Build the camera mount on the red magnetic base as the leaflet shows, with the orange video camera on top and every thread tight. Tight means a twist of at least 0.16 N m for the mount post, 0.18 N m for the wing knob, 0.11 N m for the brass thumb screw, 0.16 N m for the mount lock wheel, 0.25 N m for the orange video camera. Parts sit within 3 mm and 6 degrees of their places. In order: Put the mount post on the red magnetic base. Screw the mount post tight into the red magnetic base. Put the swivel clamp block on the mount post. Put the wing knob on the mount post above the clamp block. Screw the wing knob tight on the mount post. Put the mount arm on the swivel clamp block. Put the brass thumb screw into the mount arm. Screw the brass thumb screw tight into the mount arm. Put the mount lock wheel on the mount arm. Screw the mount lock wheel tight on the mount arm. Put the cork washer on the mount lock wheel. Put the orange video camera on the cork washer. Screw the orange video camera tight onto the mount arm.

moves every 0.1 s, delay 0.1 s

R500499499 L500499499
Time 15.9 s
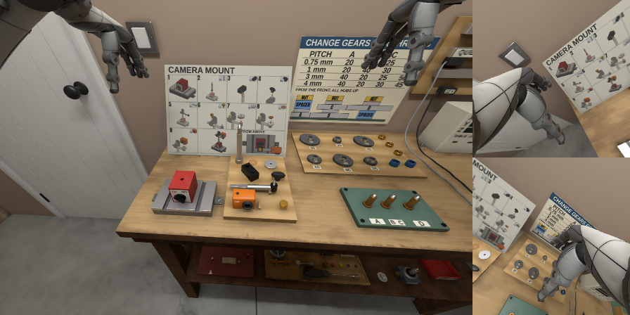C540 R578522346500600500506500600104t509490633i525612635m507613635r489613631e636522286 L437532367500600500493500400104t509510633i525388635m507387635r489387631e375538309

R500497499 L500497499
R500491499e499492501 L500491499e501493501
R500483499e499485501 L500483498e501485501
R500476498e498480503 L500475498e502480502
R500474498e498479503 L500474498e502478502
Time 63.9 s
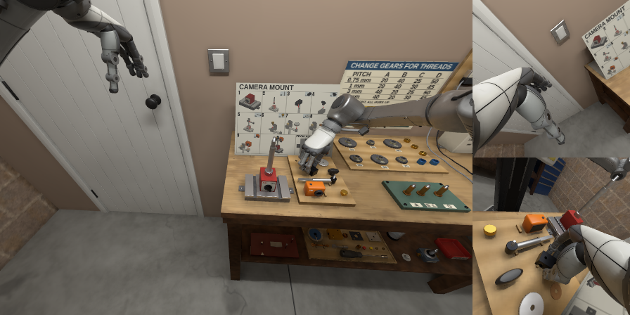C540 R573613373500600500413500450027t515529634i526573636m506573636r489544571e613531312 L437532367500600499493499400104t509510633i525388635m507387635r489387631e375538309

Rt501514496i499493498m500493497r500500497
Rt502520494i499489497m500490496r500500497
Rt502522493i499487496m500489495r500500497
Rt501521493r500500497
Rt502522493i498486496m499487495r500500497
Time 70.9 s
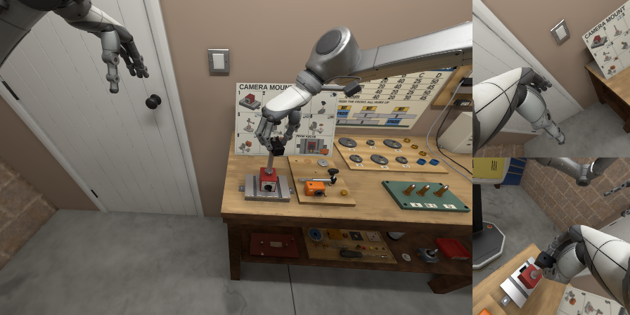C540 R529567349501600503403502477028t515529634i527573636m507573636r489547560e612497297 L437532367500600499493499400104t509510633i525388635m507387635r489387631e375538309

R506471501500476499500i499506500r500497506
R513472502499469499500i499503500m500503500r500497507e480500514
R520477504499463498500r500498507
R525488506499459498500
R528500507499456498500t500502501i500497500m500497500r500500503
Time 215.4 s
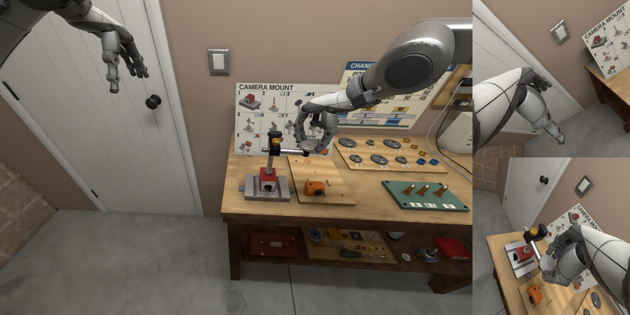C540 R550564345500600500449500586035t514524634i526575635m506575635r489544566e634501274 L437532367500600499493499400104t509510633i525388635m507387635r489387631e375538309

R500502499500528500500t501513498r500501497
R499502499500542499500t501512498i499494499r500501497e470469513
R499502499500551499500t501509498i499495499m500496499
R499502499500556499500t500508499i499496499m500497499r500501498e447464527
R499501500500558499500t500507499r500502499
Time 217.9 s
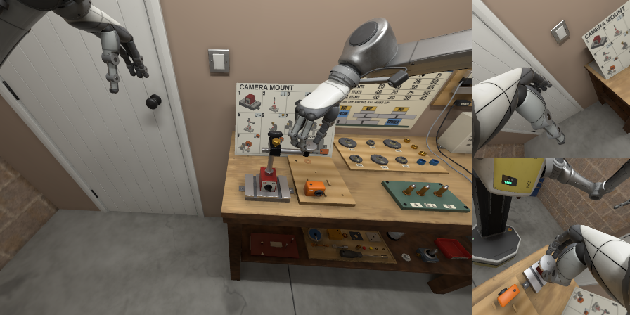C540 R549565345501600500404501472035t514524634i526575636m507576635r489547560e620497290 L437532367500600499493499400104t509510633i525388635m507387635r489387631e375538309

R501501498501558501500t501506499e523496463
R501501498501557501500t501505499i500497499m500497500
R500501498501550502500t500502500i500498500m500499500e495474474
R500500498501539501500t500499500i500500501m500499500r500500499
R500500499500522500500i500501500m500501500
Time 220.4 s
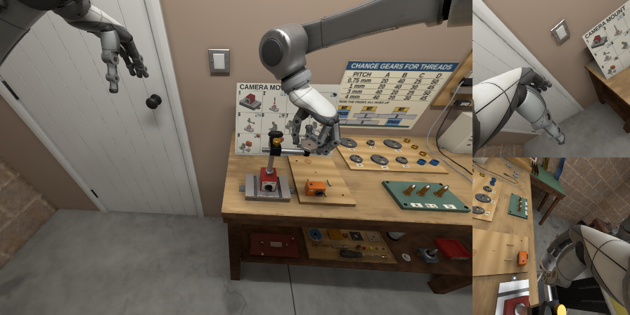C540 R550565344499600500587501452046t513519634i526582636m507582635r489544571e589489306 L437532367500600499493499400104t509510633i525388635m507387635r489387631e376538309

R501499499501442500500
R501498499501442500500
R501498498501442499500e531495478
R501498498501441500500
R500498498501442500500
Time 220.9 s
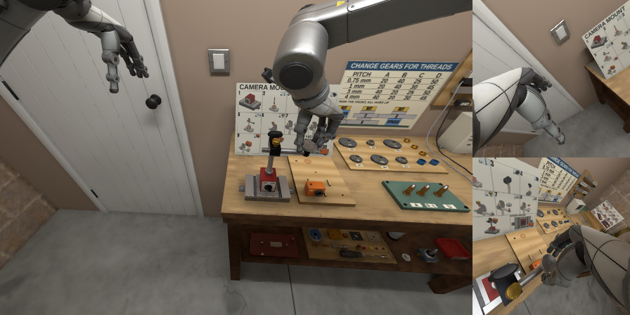C540 R550565344500600499585500553046t513519634i526582636m507582635r489544571e598484296 L437532367500600499493499400104t509510633i525388635m507387635r489387631e375538309

R501498499501442501500
R501499499501442501500
R502499498501442501500
R502499498501444501500t500501500i500498500m500499500
R501498499501451502500t501505500i500495500m500495500e534530480
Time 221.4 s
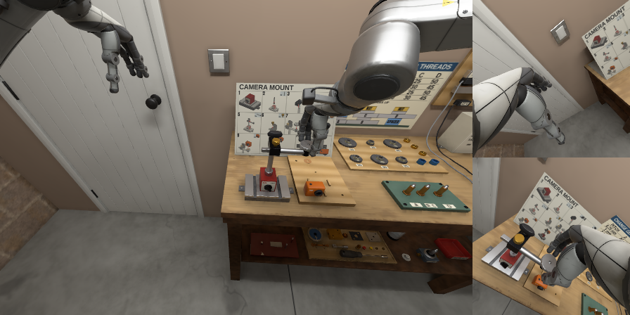C540 R550565344501600499494501600046t513519634i526582636m507582635r489544571e624494281 L437532367500600499493499400104t509510633i525388635m507387635r489387631e375538309

R501498500501461502500i500494500
R501498500501476502500t501505500i500495500m500495500
R500499500t500505499i499497499m500498499
Rt501515497i499493498m499494498r500500497
Rt502524493i498489497m499491496
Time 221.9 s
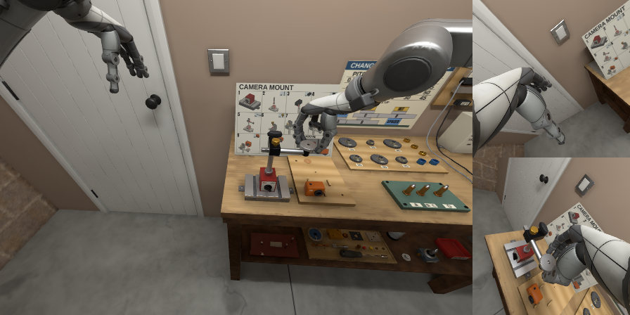C540 R550565345500600500449500586037t514524634i526577635m507577635r489544571e635505275 L437532367500600499493499400104t509510633i525388635m507387635r489387631e375538309

Rt501521494i499490498m500491497r500500497
Rt501521495i499489498m500490498r500500497
Rt501519496m500491498r500500497
R498499498t501518496r500500497
Rt500515497i499492499m500493498r500501497
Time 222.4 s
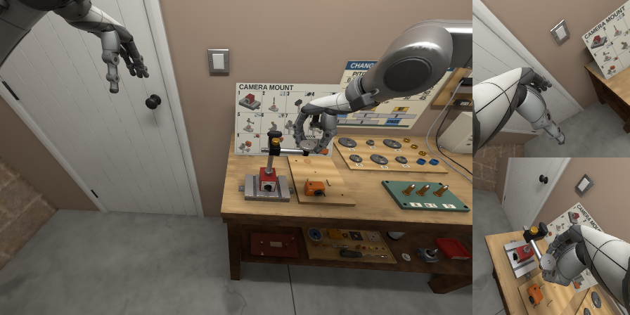C540 R550565345500600500449500586034t514525634i526576635m507576635r489544566e635505275 L437532367500600499493499400104t509510633i525388635m507387635r489387631e375538309

Rt500513497i499494498m500495498r500501497
Rt500510498i499495499m500497499r500501497
Rt500509498i499496499m500498499
R499499499500505500500t500509498m500497499r500501498
R499499499500517500500t500511498i500495499
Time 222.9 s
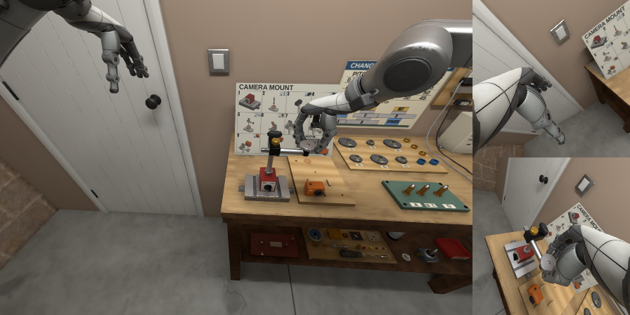C540 R550565345500600500450500586036t514524634i525576635m506576635r489545561e635505275 L437532367500600499493499400104t509510633i525388635m507387635r489387631e375538309

R499499499500532499500t500513498i500494499m500495499r500501499
R498499498500546499500t500514497e468469518
R498499499500555499500t500514497
R498499500500559499500t500512498i499494499e447467532
R498499501501559499500t499511498
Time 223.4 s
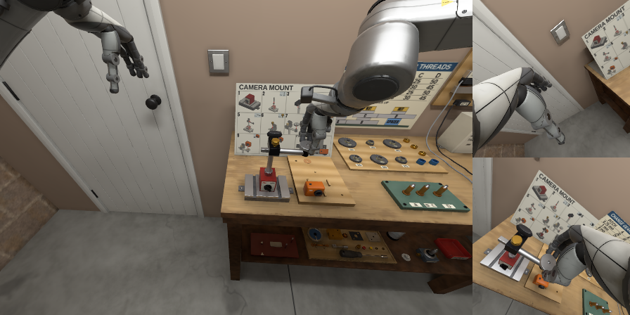C540 R550565344499600499521501598035t514525634i526576635m507576635r489546560e624494282 L437532367500600499493499400104t509510633i525388635m507387635r489387631e375538309

R498499501501559498500t499510498i499495499m500496499e442480533
R499499500500559498500t499510498
R499499499500559498500t499509498e451496529
R500500499500558499500t499509498i499495499
R500500500500558499500t499509498e467506523
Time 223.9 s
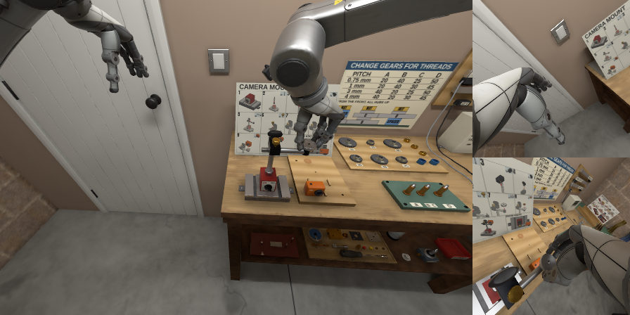C540 R550565344499600500596501527035t514525634i526577635m506577635r489546560e598485297 L437532367500600499493499400104t509510633i525388635m507387635r489387631e375538309

R501500500499559499500t499509498i499494499e469502517
R501500499499558500500t499510498
R501500499500558500500t499511498i499493499e492512513
R502500500500559500500t499510498m500495498
R502500500500558500500t498510498
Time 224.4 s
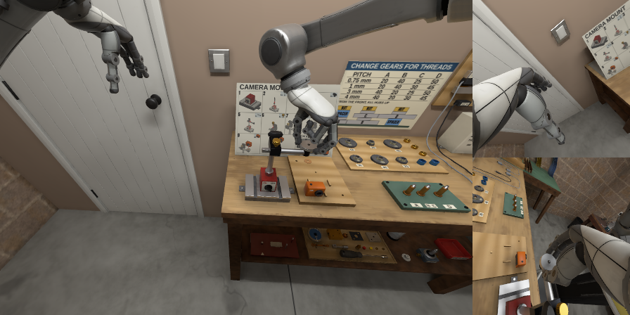C540 R549565344500600500570500429035t514525634i526577636m507577635r489546560e587488305 L437532367500600499493499400104t509510633i525388635m507387635r489387631e375538309

R502500499500558500500t498510498
R502500498500558501500t498509498
R502499498500559501500t498510498i499494498e536512491
R502499498500559501500t498510498e545516486
R502500498500559501500t498511498e548516480
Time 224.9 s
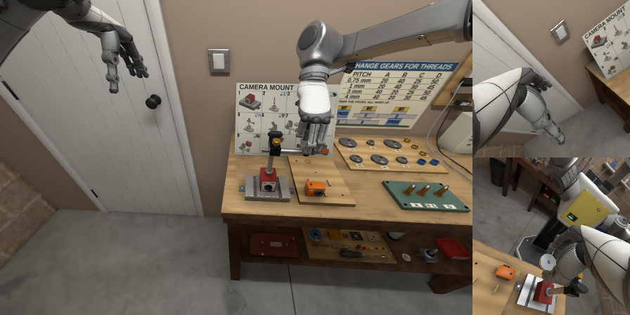C540 R549565344501600500471501404035t514525634i526576635m507576635r489546560e598493304 L437532367500600499493499400104t509510633i525388635m507387635r489387631e375538309

R502499499500559502500t498514497i499493499m500495499e547511473
R501499498500559502500t499516497i499492499m500494499
R501499498500559501500t499516496e540503462
R501499498501558501500t498515497e536503461
R501499498501559501500t498513497i499493499m500495499e530501462
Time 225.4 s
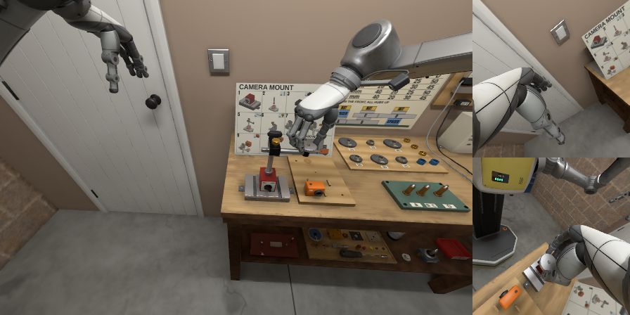C540 R549565344502600499402501480035t514525634i526576635m507575635r489546560e621496288 L437532367500600499493499400104t509510633i525388635m507387635r489387631e375538309

R500499498501559501500t498511498i499494499m500496499e518491464
R500499498501554501500t499507498i499497499m500498499
R499499498501545501500t500501500i500499500m500499500
R499499499501533501500t500500499i500501500m500501500
R499499499501516500500t500501500
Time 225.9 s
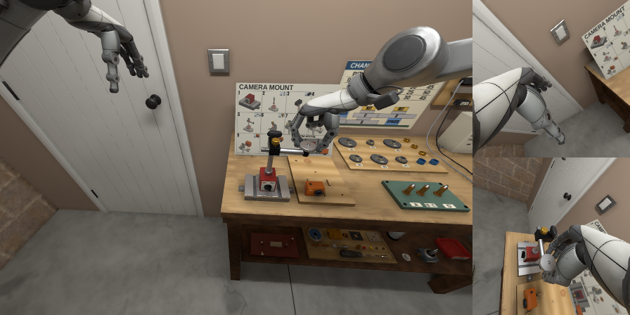C540 R549565345500600499426500568037t514523634i526576635m507576635r489546560e626487271 L437532367500600499493499400104t509510633i525388635m507387635r489387631e375538309

R500499499501499499500t500501500i500502500m500501500
R501500499501483499500t500501500i500502500m500502500
R501500499500468500500t500498500i500504500m500504500
R502500500499454500500t499497500i500504500m500505500r500498504
R502500500500446501500t499497500r500499506
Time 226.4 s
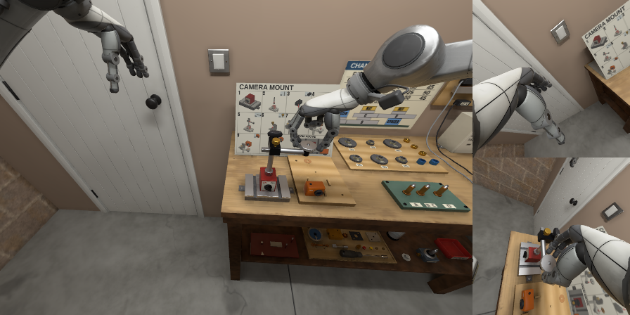C540 R549565345501600500412501547043t514521634i526580635m507579635r489546560e628491272 L437532367500600499493499400104t509510633i525388635m507387635r489387631e375538309

R500500500500443501500t500499500i499501500r500499506e490526541
R499499499499442501500r500499506
R498499499499441500500r500499505
R499500499499441500500
R500500499499442499500e459506542
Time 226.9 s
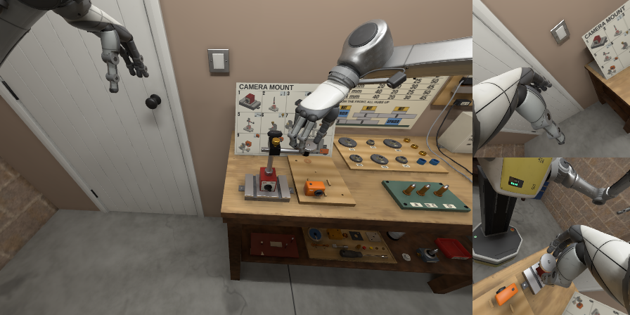C540 R549565344499600501416500446047t513519634i525582635m507582635r489544570e623504292 L437532367500600499493499400104t509510633i525388635m507387635r489387631e375538309

R500500499500442499500
R499499499500442499500
R499499498500442498500e459500526
R499499499500442498500e458486516
R499499499500442498500e454466504
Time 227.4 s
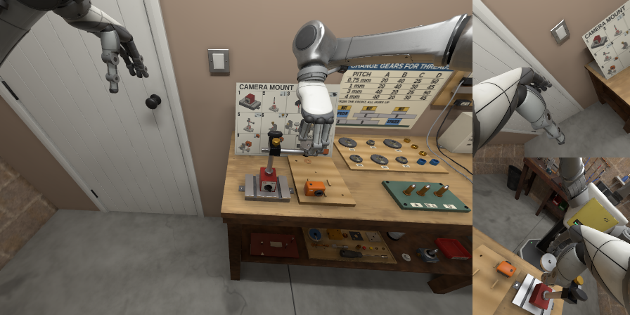C540 R549566344498600501507501400047t513519634i525582635m507582635r489544571e604506308 L437532367500600499493499400104t509510633i525388635m507387635r489387631e375538309

R499498498500442498500e456457493
R500498497501442498500e468465489
R501498498501441498500e480471486
R502498499501442499500e491475483
R502498499501442499500
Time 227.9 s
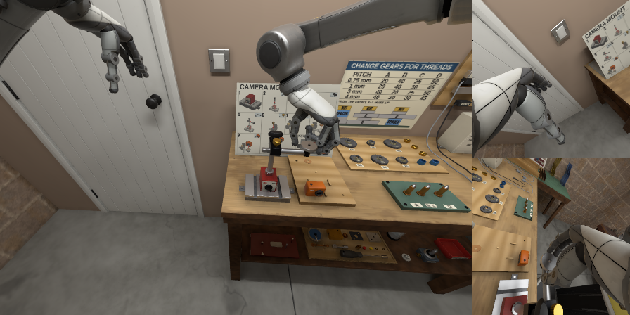C540 R550566344499600500591501459047t513519634i525582635m507582635r489544571e588489305 L437532367500600499493499400104t509510633i525388635m507387635r489387631e375538309

R501499499501442499500e516488482
R501499499501442499500
R501498498501442500500
R502498498501441500500
R502499498501441500500
